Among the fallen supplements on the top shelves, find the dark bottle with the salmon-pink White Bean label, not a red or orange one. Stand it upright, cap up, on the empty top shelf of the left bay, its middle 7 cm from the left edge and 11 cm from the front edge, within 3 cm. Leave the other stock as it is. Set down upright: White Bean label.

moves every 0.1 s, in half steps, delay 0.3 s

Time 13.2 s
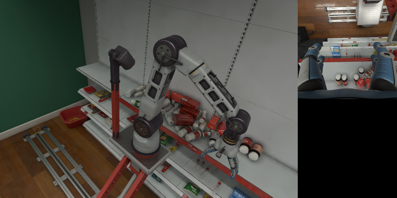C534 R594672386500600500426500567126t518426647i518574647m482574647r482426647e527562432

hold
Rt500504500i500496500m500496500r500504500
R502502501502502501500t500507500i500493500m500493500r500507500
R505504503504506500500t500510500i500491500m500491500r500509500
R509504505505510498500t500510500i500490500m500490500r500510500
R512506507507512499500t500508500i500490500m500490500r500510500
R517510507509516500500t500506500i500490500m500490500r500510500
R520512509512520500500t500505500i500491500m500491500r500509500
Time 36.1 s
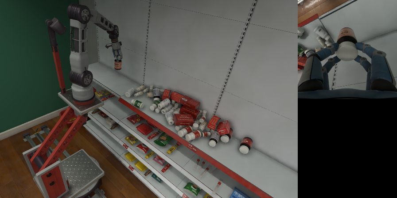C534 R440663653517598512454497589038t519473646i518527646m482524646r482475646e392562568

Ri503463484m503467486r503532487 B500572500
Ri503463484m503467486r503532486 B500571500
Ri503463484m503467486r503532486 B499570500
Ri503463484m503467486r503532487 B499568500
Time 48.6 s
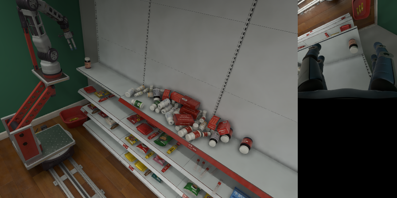C534 R318669714519597513453497588126t518426647i518574647m482574647r482426647e283563625

done
